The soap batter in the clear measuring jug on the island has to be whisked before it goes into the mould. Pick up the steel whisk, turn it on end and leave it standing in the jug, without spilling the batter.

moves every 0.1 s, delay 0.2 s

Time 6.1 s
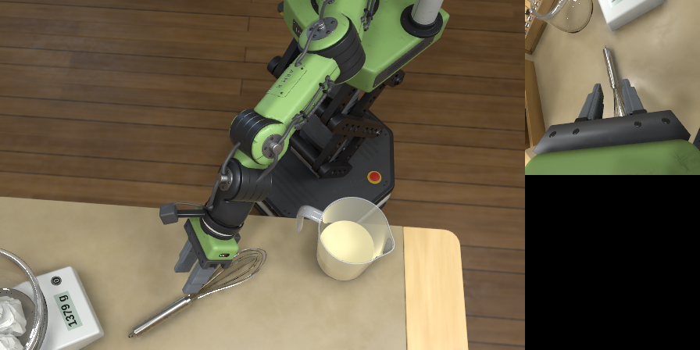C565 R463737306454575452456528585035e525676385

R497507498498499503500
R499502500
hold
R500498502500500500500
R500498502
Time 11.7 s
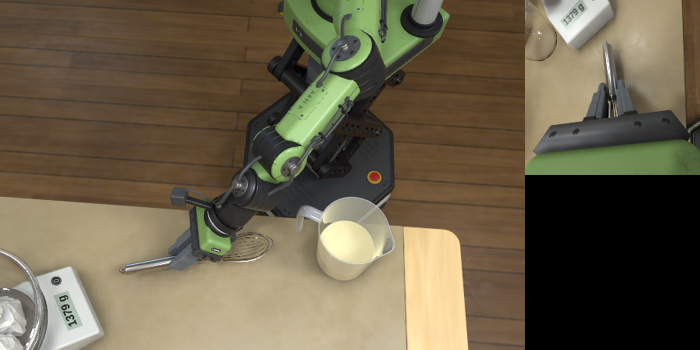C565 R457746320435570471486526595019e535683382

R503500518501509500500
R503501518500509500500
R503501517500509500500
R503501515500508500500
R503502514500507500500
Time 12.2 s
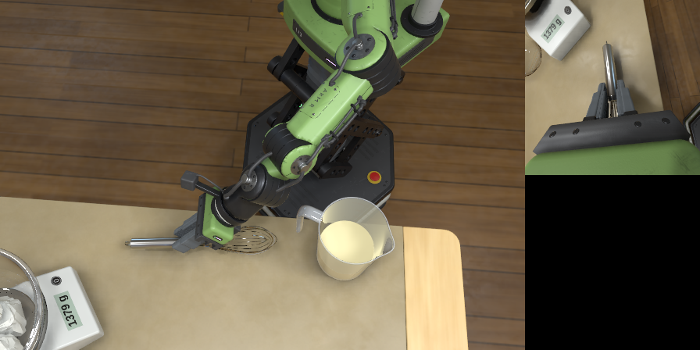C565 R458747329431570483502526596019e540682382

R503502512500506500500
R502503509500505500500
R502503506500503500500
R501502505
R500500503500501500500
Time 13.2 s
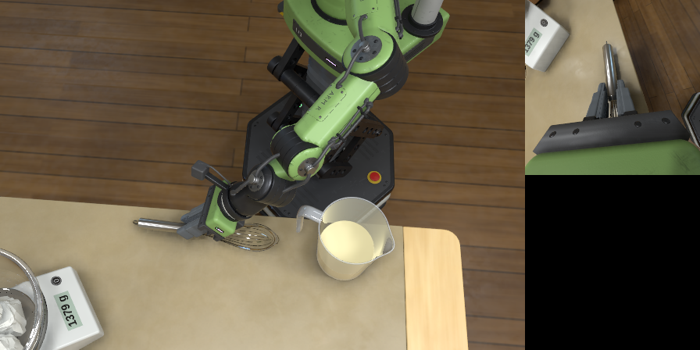C565 R459750336429570493516526595019e543683382

R500497502
R500496503
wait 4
R500499501
R501500501
R501500502
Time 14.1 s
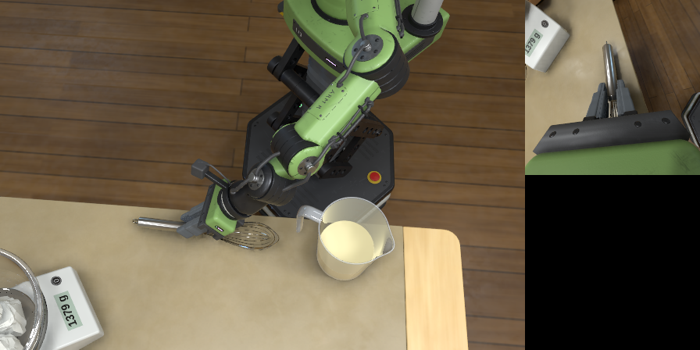C565 R459750336429570493516526595019e543682382

hold
R500499502
hold
hold
hold
R500498502500500500515
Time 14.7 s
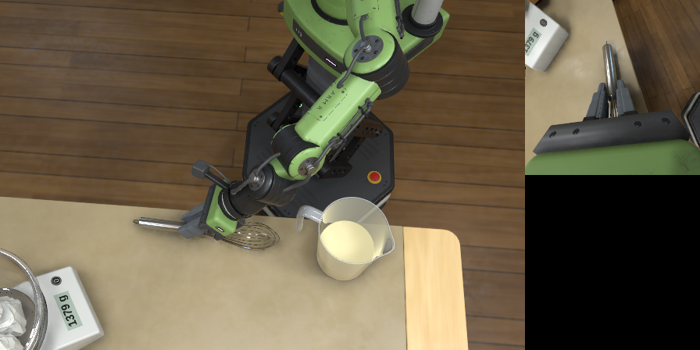C565 R459750337429570493516526595019e543683382

hold
hold
hold
hold
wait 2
R500498501500499499500
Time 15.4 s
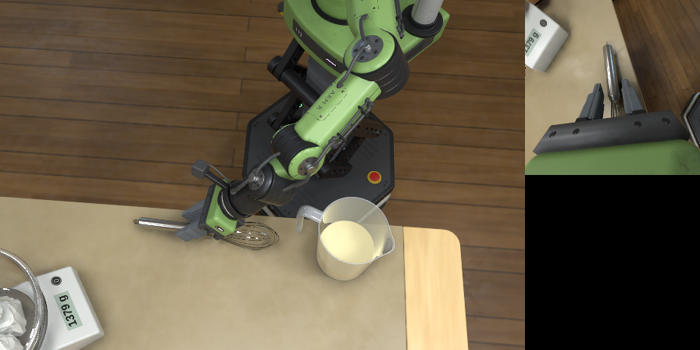C565 R459750337429570493516526595034e543683382

R500498502499499497500
R499498502499499496500
R499498502500499495500
R498497502500499494500
R498497502500498493500
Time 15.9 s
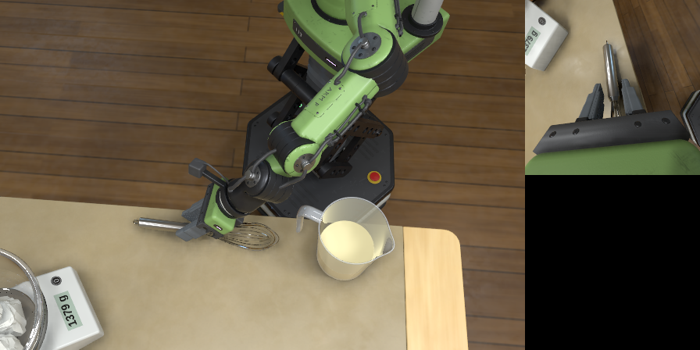C565 R459750337433573491516526595034e541680382

R496497502499498491500
R495497502499498490500
R494497503499498490500
R494498502499497490500
R494499502500497490500
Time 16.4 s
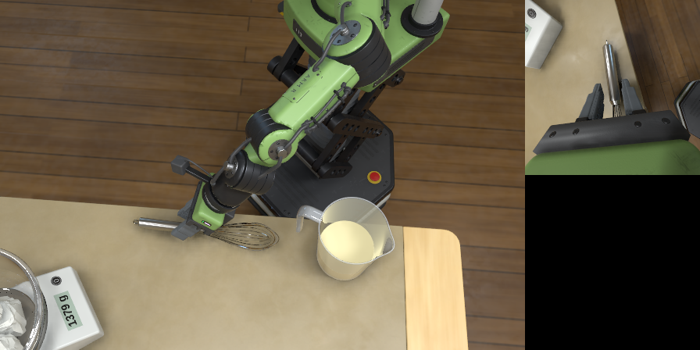C565 R457749337443582489516524596034e533675384

R494500503500498490500
R494500503499498490500
R493500503499497491500
R493501502499497491500
R494502502499498490500
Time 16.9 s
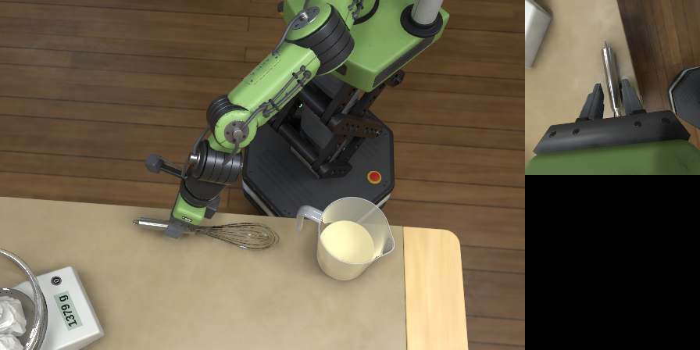C565 R454750337459590487516521596034e518673388

R495502502499498490500
R496502502500497490500
R497502502500498491500
R497501502499499493500
R499500502499499494500
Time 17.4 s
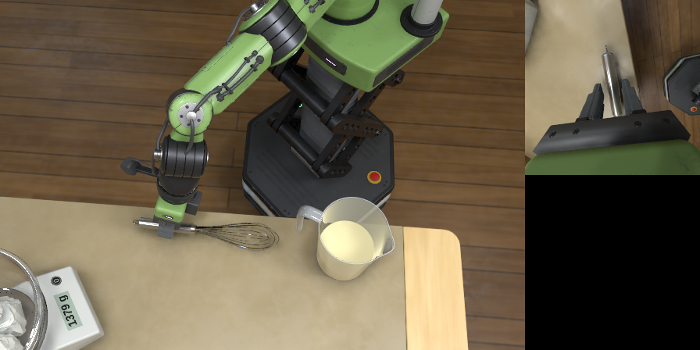C565 R451751338477596485515519597034e499678395

R500500502499498495500
R500499502499499496500
R501499502
R501499502500500499500
hold
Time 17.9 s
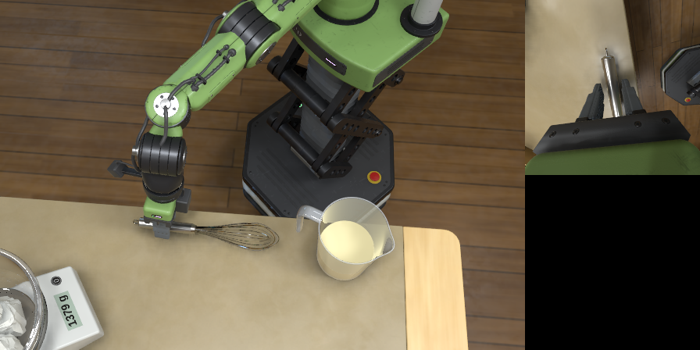C565 R450752338487598483515519597034e491686400

hold
hold
R501499501
R502500501
R501501501
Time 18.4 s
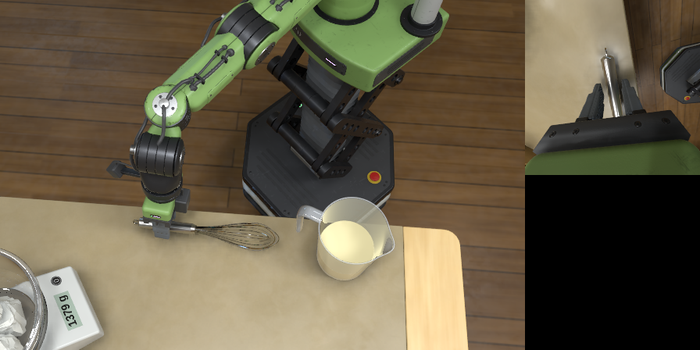C565 R450752338488598483515518597034e491687400

R500501501
R500501501
R501500502
hold
hold
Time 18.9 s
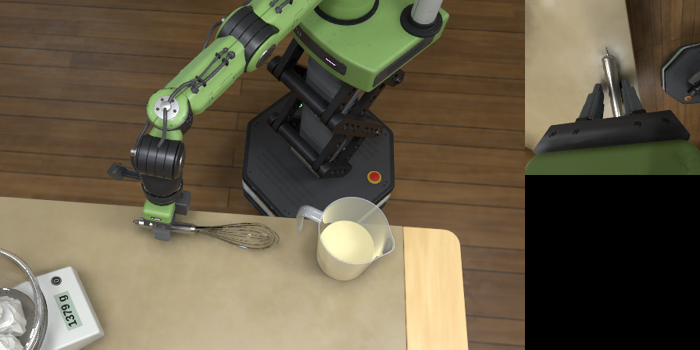C565 R450753337488598483515518597034e491689400

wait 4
R501499503
hold
hold
R501498502500500500466
hold
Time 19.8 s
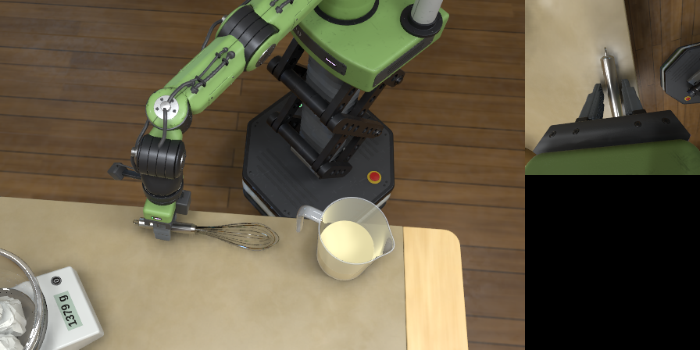C565 R450753337488598483515518597034e491688400

hold
R501499502
hold
hold
hold
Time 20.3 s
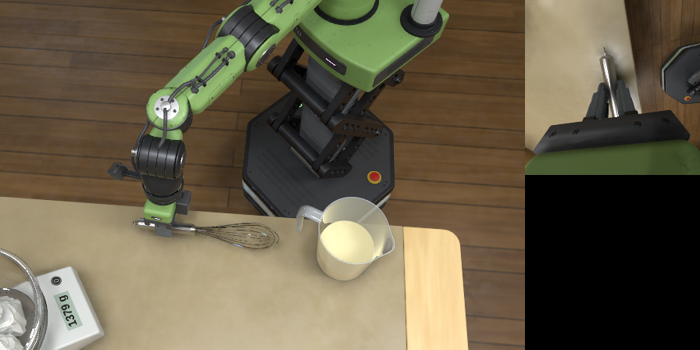C565 R450753337488598484515518597019e491688400

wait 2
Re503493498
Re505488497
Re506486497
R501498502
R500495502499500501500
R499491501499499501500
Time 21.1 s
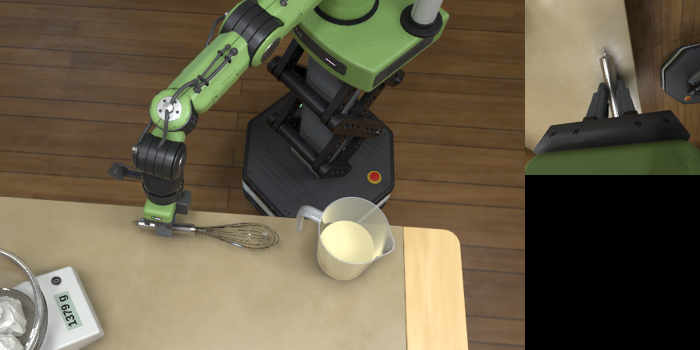C565 R450753337488598484515518597019e493684399

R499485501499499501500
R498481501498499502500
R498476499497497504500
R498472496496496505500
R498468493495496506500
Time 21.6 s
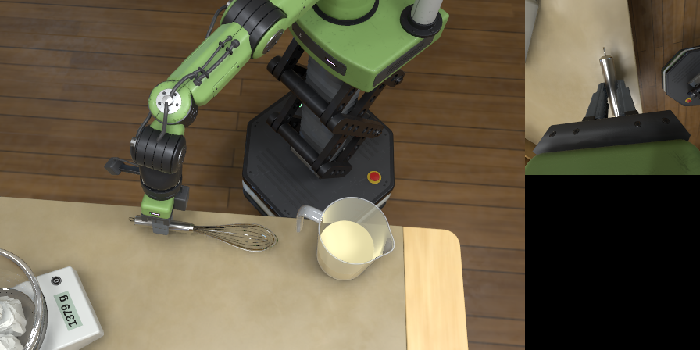C565 R449747337486597481513521597020e494678399

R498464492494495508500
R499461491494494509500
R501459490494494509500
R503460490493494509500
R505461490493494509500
